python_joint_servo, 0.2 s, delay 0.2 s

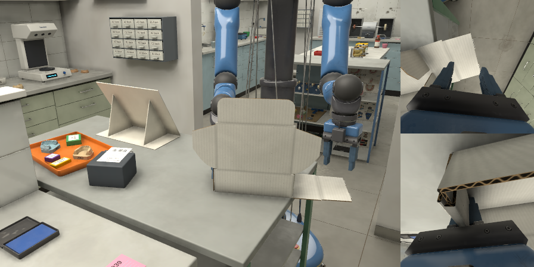R joints -10 20 77 -3 -73 6, 637 -123 24, 41 2 -91, -8 100 -1, 13. L joints 1 25 83 -1 -106 -24, 587 233 85, 3 2 -100, 38 92 3, 60. Torso joints 792. Base. Camera 1576 103 526, -90 -27 -35, -28 96 -2
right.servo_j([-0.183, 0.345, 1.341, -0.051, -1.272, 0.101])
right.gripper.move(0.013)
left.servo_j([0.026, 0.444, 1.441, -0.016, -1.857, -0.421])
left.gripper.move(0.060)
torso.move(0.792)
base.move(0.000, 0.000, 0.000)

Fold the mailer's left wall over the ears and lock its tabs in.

right.servo_j([-0.188, 0.348, 1.309, -0.075, -1.245, 0.106])
right.gripper.move(0.000)
left.servo_j([0.149, 0.417, 1.359, -0.031, -1.738, -0.092])
